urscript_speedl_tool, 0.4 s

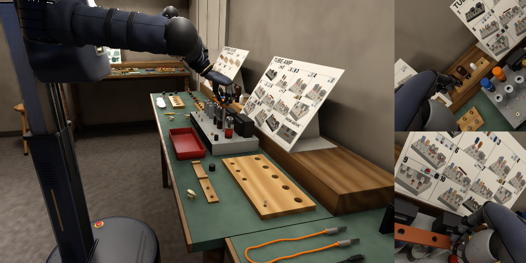R 106 269 959, 11 99 0, 99 -11 -8, 1, tips 16 39 124, 24 50 125, 6 60 127, -10 40 64, -21 39 58. L -17 136 1247, 0 100 0, -100 0 -6, 96, tips 15 12 123, 21 -106 124, 4 -106 125, -13 -107 122, -28 -104 102. Base. Camera 450, 0 38 92, 100 0 0

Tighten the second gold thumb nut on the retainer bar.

speedl(in_tool([-0.001, -0.001, 0.001, 0.00, -0.06, 0.48]), a=5) # right
rq_move(255) # right
set_thumb([-0.005, -0.056, 0.029]) # right
set_index([0.007, 0.028, 0.013]) # right
set_middle([0.005, 0.036, 0.019]) # right
set_ring([0.000, 0.000, 0.000]) # right
set_little([-0.002, 0.000, 0.001]) # right
speedl(in_tool([0.000, 0.000, 0.000, 0.00, 0.00, 0.00]), a=5) # left
rq_move(0) # left
set_thumb([0.000, 0.000, 0.000]) # left
set_index([0.000, 0.000, 0.000]) # left
set_middle([0.000, 0.000, 0.000]) # left
set_ring([0.000, 0.000, 0.000]) # left
set_little([0.000, 0.000, 0.000]) # left
set_base([0.000, 0.000, 0.000])
